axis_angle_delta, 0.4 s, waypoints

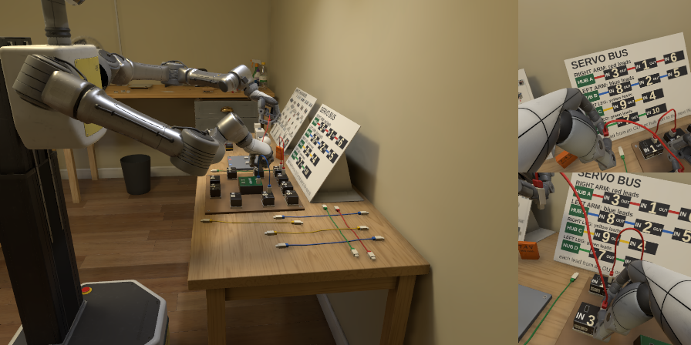R 659 146 817, 2 40 -92, 100 -7 -1, 0, tips 18 40 121, 19 63 123, 7 49 68, -11 47 60. L 709 277 954, 1 -41 -91, -100 -5 2, 0, tips 18 -39 122, 19 -63 123, 7 -48 68, -11 -47 60. Base. Camera 488 -1171 1285, 12 93 -35, 99 -12 1

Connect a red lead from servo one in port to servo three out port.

right position: -0.1 0.0 -0.9; rotation: -0.47 0.88 -0.03 0.4; thumb: 0.3 2.6 -1.2; index: 0.5 -2.4 -1.4; middle: 0.0 -0.1 0.0; ring: 0.0 0.0 0.0
left position: 0.0 0.0 -0.1; rotation: -0.59 0.80 0.09 0.1; thumb: 0.3 -2.6 -1.4; index: 0.5 2.3 -1.4; middle: 0.0 0.0 0.0; ring: 0.0 0.0 0.0
base: 0.0 0.0 0.0
